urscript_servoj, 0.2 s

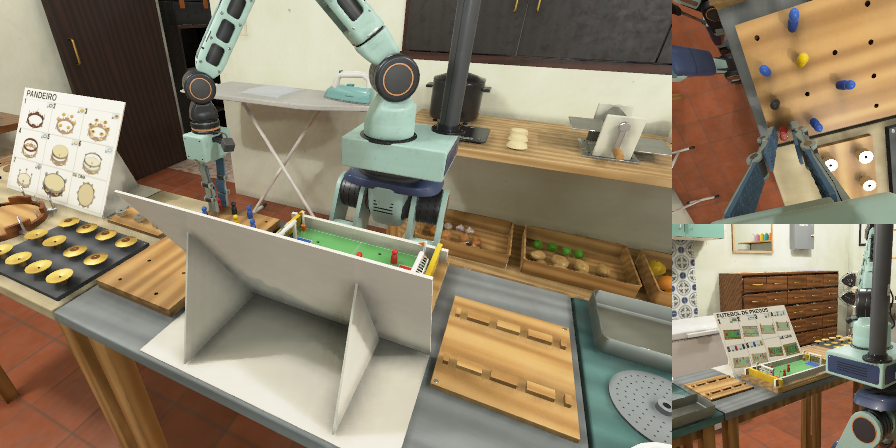R joints 60 37 11 112 -12 32 -131, 314 -352 865, 0 0 -100, 100 -1 0, 25. Torso joints 380. Base. Camera 960 274 1296, -79 -36 -50, -42 91 1
servoj([1.0478, 0.6391, 0.1879, 1.9586, -0.2026, 0.5627, -2.2872])
rq_move(209)
set_torso([0.380])
set_base([0.000, 0.000, 0.0000])

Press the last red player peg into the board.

servoj([1.0494, 0.6353, 0.1891, 1.9598, -0.2018, 0.5655, -2.2884])
rq_move(255)
set_base([0.000, 0.000, -0.0001])
